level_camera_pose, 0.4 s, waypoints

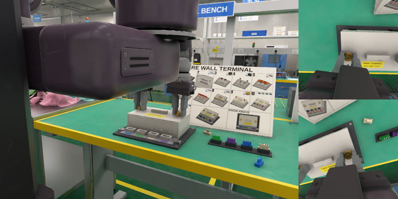R 120 214 779, 0 100 0, 80 0 -60, 25. L -33 216 864, 1 100 1, 80 -1 -60, 25. Base. Camera 308, 0 21 98, 100 -2 0
R530553445500600500580500440025 L492554466501600501580499440025 B500500500

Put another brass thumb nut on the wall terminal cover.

R530554445500600500505500400022 L492555466501600500505500400022
